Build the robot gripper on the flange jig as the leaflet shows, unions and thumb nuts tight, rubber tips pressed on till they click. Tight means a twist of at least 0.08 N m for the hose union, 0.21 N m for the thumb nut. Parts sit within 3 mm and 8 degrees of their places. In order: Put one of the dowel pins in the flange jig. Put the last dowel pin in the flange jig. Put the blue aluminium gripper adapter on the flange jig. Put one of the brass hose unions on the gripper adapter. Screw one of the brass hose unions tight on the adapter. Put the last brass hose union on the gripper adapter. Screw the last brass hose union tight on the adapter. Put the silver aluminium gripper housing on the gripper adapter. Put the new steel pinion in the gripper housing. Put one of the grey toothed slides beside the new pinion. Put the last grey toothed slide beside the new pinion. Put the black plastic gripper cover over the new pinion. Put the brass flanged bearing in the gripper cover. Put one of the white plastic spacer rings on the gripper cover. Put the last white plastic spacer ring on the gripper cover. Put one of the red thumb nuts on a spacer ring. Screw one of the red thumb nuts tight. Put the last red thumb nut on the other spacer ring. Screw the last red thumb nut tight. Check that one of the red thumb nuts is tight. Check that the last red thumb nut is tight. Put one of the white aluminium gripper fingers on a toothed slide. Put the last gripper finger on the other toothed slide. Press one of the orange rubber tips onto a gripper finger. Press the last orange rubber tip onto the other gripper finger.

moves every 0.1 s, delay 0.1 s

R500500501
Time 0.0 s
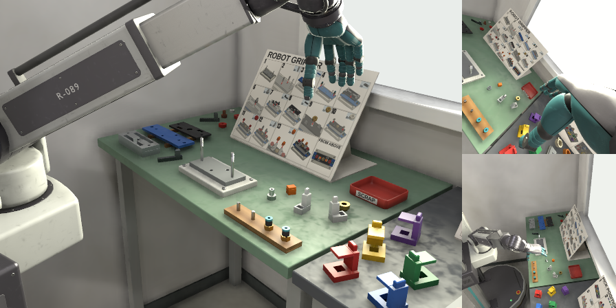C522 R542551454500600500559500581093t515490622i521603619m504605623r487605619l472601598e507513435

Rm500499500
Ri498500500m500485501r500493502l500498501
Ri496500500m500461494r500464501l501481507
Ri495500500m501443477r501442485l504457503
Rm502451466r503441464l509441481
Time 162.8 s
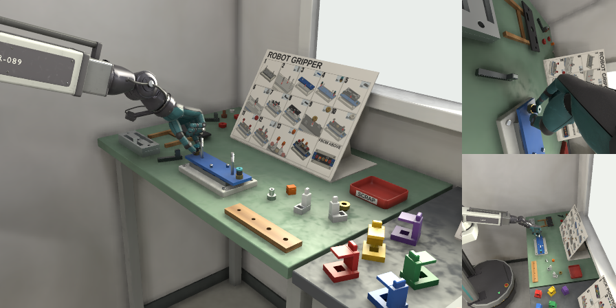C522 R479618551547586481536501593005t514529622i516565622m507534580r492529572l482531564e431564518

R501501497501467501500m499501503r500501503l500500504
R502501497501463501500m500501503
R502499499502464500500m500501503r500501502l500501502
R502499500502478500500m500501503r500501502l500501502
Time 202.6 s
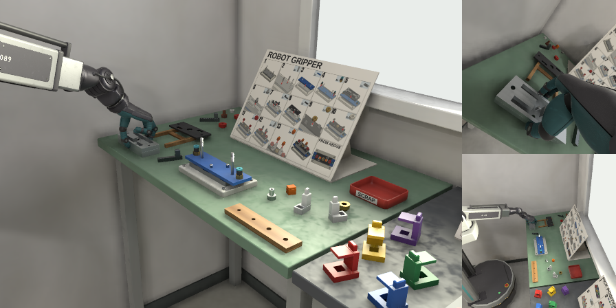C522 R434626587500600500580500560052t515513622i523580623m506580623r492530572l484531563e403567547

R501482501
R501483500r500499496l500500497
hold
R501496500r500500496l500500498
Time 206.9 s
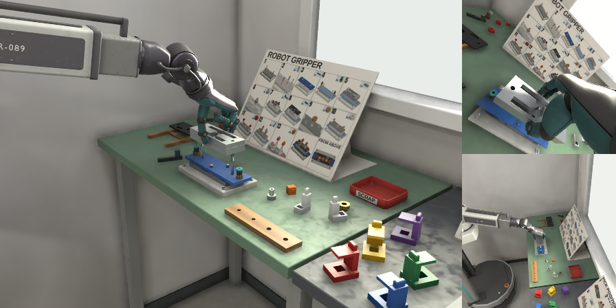C522 R494603532499600499581502559052t515513622i524580623m506580623r492528564l483531556e452548503

hold
R500501500
hold
hold
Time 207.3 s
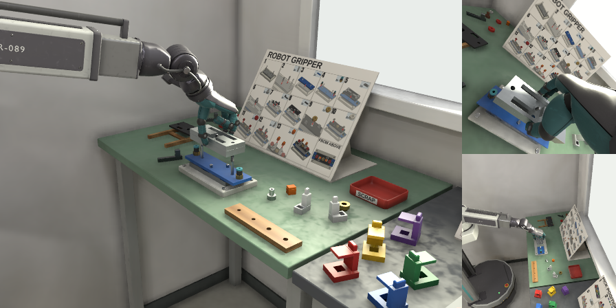C522 R494604532498600499581502559052t515513622i524580623m506580623r492528564l483531556e452549503

hold
R500505501
R500512501
R501516500
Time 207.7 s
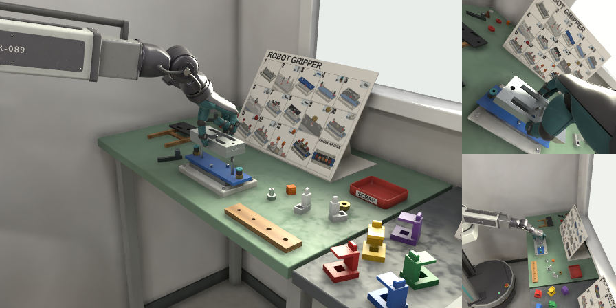C522 R493607532498600499581502559052t514513622i524580623m506580623r492528564l483531556e452551503

R501517500
R500517500
R500515501
R500512501
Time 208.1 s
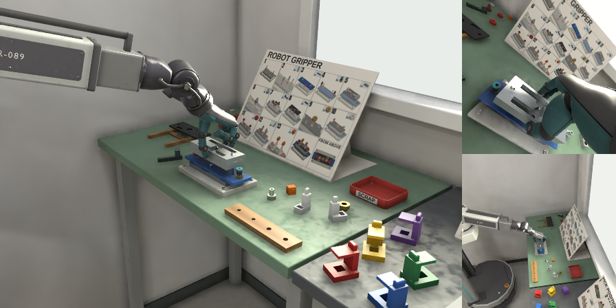C522 R494614532498600499581502559052t514513623i524580623m506580623r492528564l483531556e452558503

R501508501
R501504500
hold
hold
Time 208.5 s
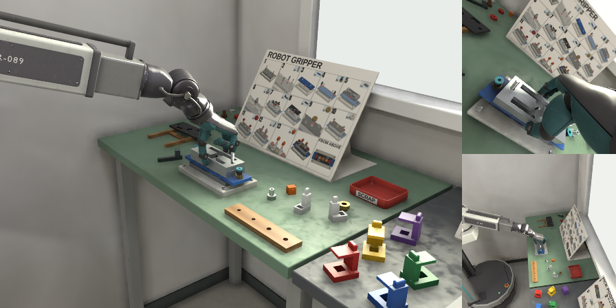C522 R494618532499600499581502559052t514513623i524580623m506580623r492528564l483531556e452560504

R500498501
R500500501t502527494i499485499m500486497
Rt501510499i500495500m500495499
Rt500499500i500501500m500501500r500500499
Rr500500501
Ri500501500m500501500r499500500
Rt500500499i500501500m500501500r500500499
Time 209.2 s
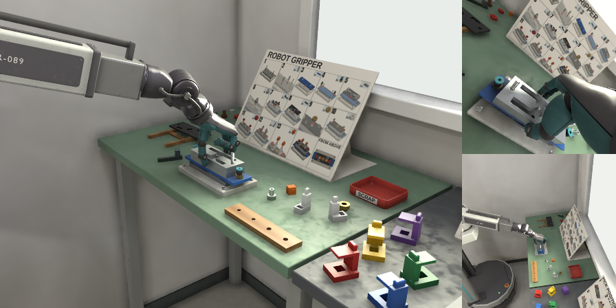C522 R494618532499600499581502559057t514510622i524582623m506582623r492528565l483531556e452560504

Rt500498500i500503500m500503500r500500499
Rt500494500i500506500m500506500r500500503l500499503
Rt500492500i500509500m500508500r500499505l499500505
Rt501496500i500505500r499502508l499501509
Rr499501506l500501506
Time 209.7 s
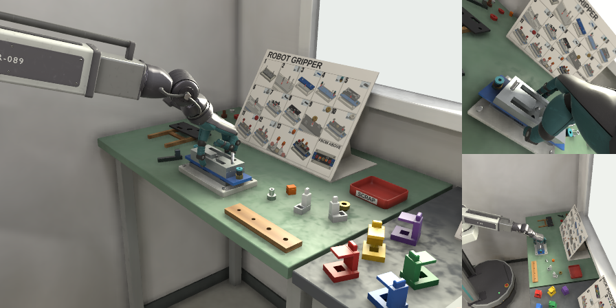C522 R494618532499600499581502559072t515503622i524590623m506590623r492529572l482531563e452560504

Rl500500506
R501499500r500501503l500500504
R501494500r500501503l500500504
R500488501r500501502l500501502
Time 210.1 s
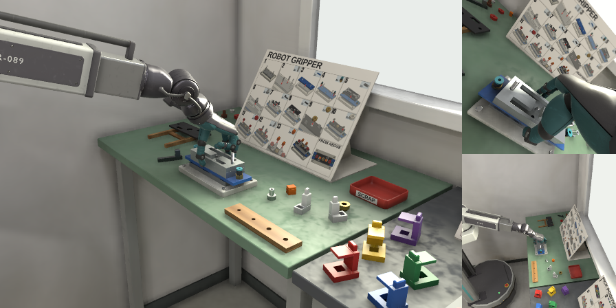C522 R494616532498600499581502559072t515504623i524590623m506591623r492530576l482531568e452559504

R500483501r500501502l500501502
R501482501l500501502
R501489500
hold
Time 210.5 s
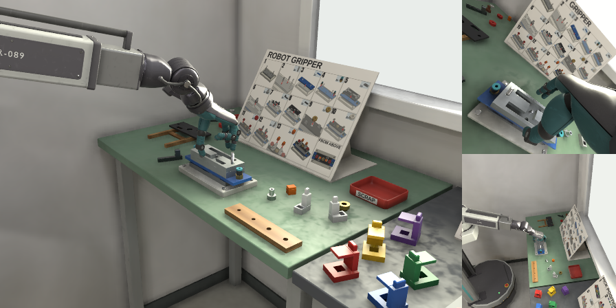C522 R494611532498600499581502559072t515504623i524590623m506591623r492531578l482532570e452554503

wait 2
Ri499501500m500499500
Rt500497500i498504499m499488498
Rt500492500i495509498m498466489
Rt500488500i494511497m499455475
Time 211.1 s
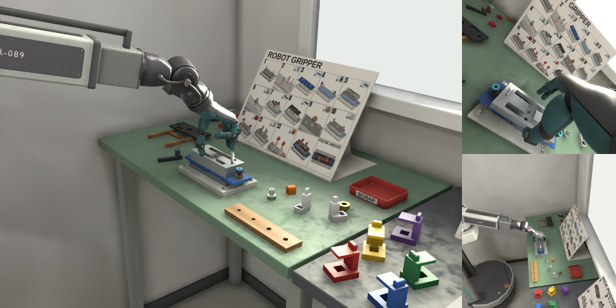C522 R494610532498600499581502559068t515498623i520597621m504566617r492531578l482532570e452554503

Rt500490499i494509497m501463470
Rt500494499m501482481
Rm501494492
Rm501497493
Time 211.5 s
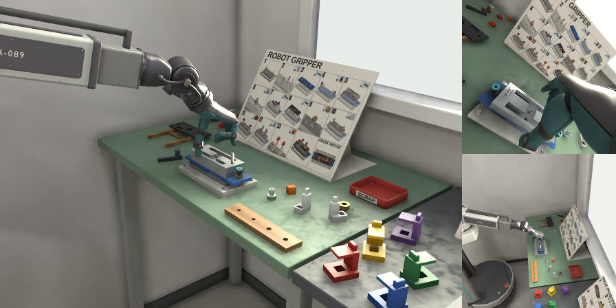C522 R494610532499600499581502559065t515491622i516603619m506539593r492531578l482532570e452554503

hold
R502493499t500504500i500497501
R505482497t500508500i500494502m500499499
R513475489t500510500i500491502
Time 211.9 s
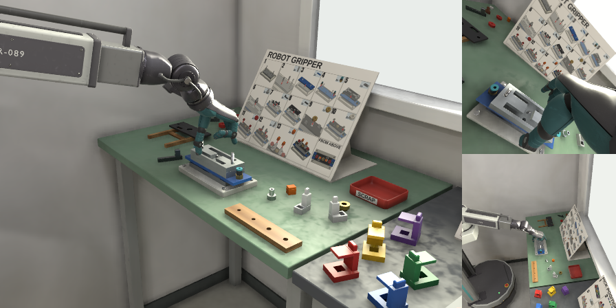C522 R495605531499600499581502559056t515496622i516599620m506536587r492531578l482532570e453551503

R524475478500499500500t500511500i500490502
R535481469t499511500i499492502
R544490462t499511500i499496501
R547501460501500499500t500509500i500495501
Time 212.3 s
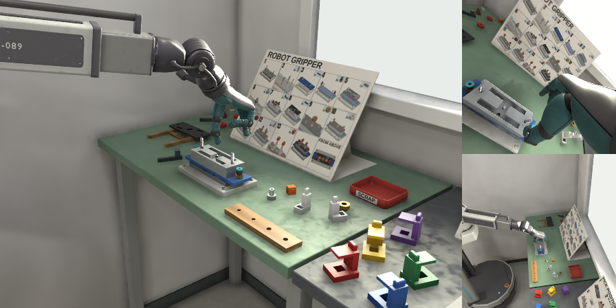C522 R508599518498600499580502560040t515508622i515590622m506536587r492531578l482532570e466545492

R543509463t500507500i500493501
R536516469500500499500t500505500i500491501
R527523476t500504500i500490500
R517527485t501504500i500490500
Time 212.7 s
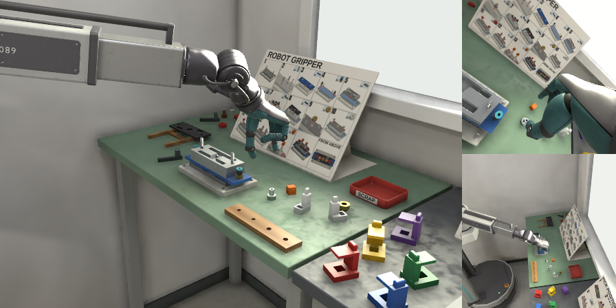C522 R524605505499600500580501560027t515516622i515580623m506536587r492531578l482532570e480551481

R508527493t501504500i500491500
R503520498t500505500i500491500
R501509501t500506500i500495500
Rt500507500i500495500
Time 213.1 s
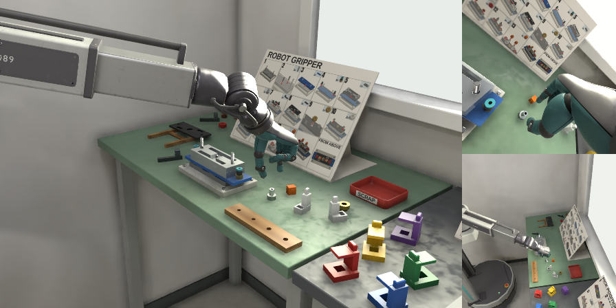C522 R526613502500600500580500560016t515522622i515569623m506536587r492531578l482532570e482558479

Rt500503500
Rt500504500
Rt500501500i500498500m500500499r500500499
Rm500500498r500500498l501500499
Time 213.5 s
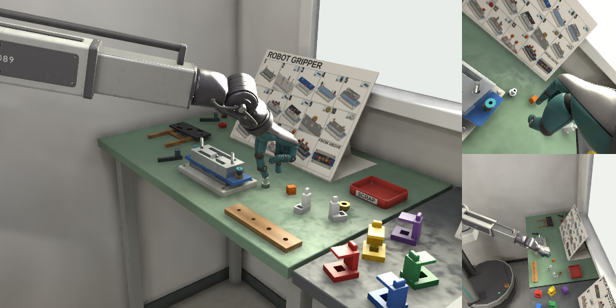C522 R526613503500600500580500560009t515527622i515566623m506536587r492531578l482532570e482558479

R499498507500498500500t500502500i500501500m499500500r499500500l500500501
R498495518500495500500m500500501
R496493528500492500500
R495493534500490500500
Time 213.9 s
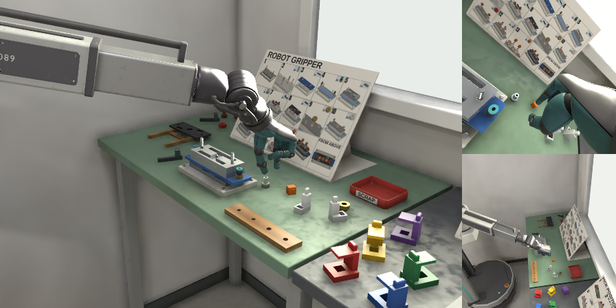C522 R525612509500600500576500565008t516528622i515567623m506536587r491531578l481532570e483556484

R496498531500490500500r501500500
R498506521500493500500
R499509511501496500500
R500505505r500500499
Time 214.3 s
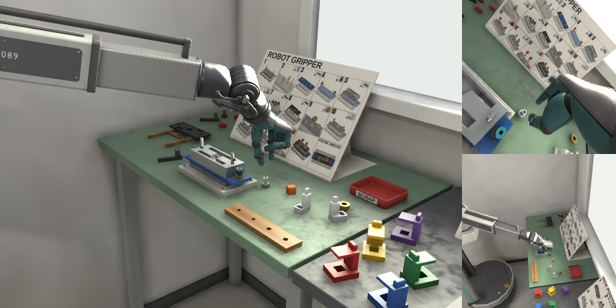C522 R524613519500600500568500573008t516528622i515567623m506536587r492531579l481532571e484557490

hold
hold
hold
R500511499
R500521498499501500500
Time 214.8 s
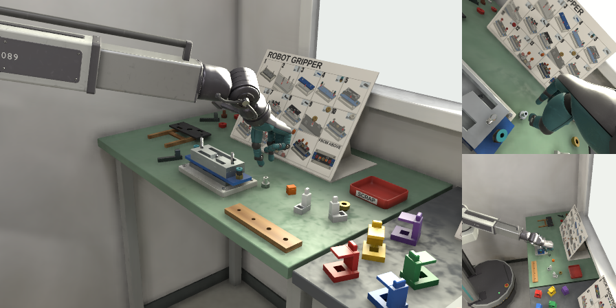C522 R524616518500600500568500573008t516528622i515567623m506536587r492531578l481532571e484559490

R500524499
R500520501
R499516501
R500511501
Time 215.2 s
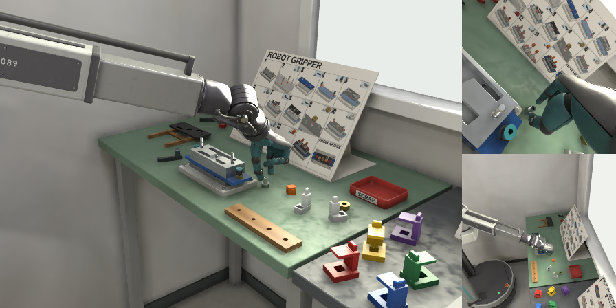C522 R524624518500600500569500573008t516528622i515567623m506536587r492531578l481532571e484567490

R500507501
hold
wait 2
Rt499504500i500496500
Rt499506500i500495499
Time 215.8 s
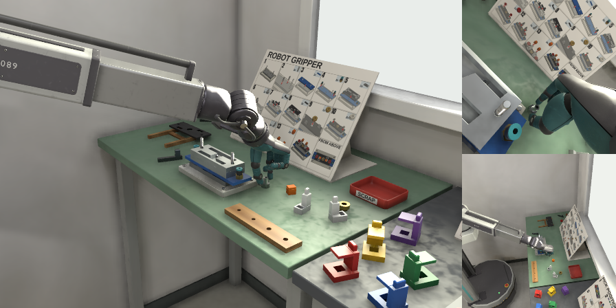C522 R524625518500600500569500573008t516529622i515567623m506536587r492531578l481532571e484568490

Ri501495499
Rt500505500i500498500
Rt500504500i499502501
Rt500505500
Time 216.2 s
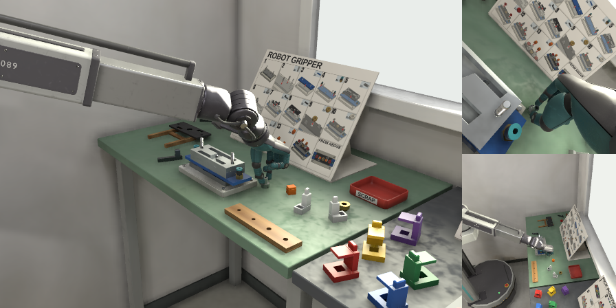C522 R524625518500600500569500573000t515536622i516562622m506536587r492531578l481532571e484568490

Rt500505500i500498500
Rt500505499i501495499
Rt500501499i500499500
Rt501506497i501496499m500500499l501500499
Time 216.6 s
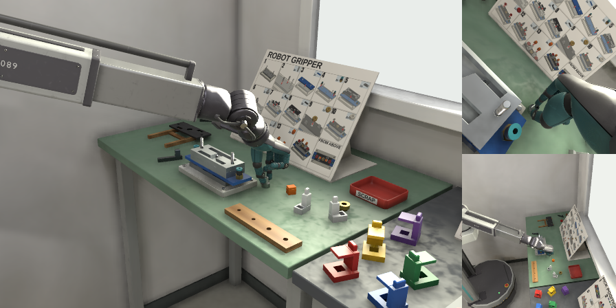C522 R524625518500600500569500573000t515538623i516562622m506536587r492531578l481532571e484568490

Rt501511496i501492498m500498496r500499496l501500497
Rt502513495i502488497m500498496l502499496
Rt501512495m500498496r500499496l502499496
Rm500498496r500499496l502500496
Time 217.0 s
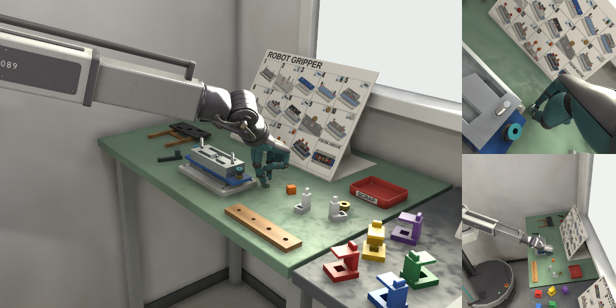C522 R524625518500600500569500573000t515539622i516561622m506536585r492530575l483531567e484568490

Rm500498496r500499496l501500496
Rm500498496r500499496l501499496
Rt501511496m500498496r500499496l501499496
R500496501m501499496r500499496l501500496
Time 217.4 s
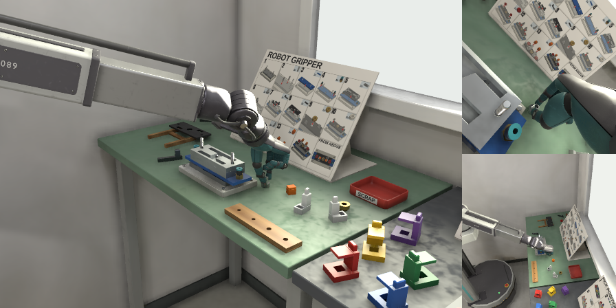C522 R524625518500600500569500573000t515540621i516562622m506534582r492529571l484530562e484568490

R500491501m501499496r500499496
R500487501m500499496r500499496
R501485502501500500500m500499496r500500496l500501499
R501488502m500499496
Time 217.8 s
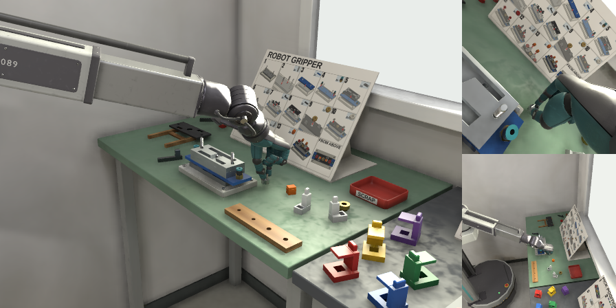C522 R524621519500600500569500573000t515539622i516561622m507533578r492528567l484531558e484564490

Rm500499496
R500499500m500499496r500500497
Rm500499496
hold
